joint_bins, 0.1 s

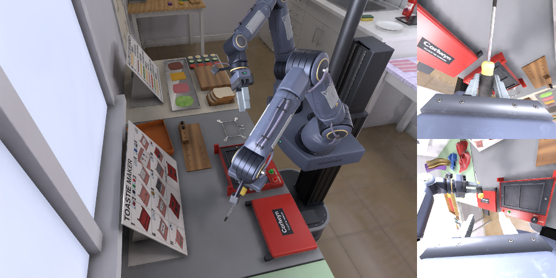R joints -33 24 4 98 26 46 20, 389 128 1136, 0 71 -71, 0 -71 -71, 56. L joints -12 38 -55 85 25 81 2, 434 341 976, -18 -36 -92, 71 -69 13, 32. Torso joints 525. Base. Camera 662 840 1691, -14 -71 -69, -98 20 -1

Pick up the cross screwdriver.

128 128 128 128 128 128 128 131 126 127 125 130 133 132 136 0 128 128 128 128
